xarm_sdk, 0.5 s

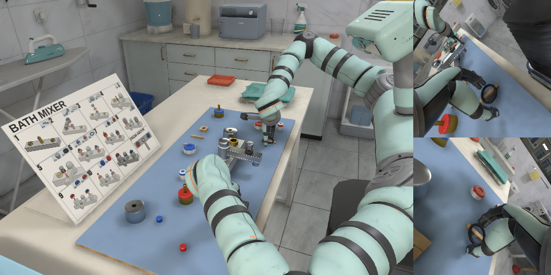R 454 -199 28, 0 0 -100, 0 -100 0, 48, tips 13 9 105, 20 70 105, 5 70 106. L 453 213 40, 0 0 -100, 0 100 0, 52, tips 13 -7 104, 20 -72 106, 6 -72 106. Base. Camera 264 759 587, 36 -79 -50, -92 -40 -3
right.set_servo_cartesian([454.1, -198.6, 27.6, 179.8, 0.0, -0.1])
right.set_gripper_position(509)
right.move_thumb(12.6, 9.0, 104.7)
right.move_index(19.9, 69.7, 105.3)
right.move_middle(5.4, 69.8, 105.5)
left.set_servo_cartesian([452.7, 213.0, 39.5, 180.0, -0.2, 180.0])
left.set_gripper_position(546)
left.move_thumb(13.0, -7.2, 104.4)
left.move_index(19.6, -71.6, 105.7)
left.move_middle(5.8, -71.6, 105.5)
base.move(0.0, 0.0, 0.0)

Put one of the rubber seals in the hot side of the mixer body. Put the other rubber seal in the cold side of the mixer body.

right.set_servo_cartesian([453.7, -199.1, 27.5, 179.8, 0.1, -0.1])
right.set_gripper_position(513)
right.move_thumb(12.7, 8.7, 104.8)
right.move_index(19.9, 69.9, 105.4)
right.move_middle(5.4, 70.1, 105.5)
left.set_servo_cartesian([451.4, 201.9, 31.4, 180.1, -0.1, 180.0])
left.set_gripper_position(527)
left.move_thumb(12.2, -7.6, 104.4)
left.move_index(19.6, -71.0, 105.7)
left.move_middle(5.8, -71.0, 105.6)
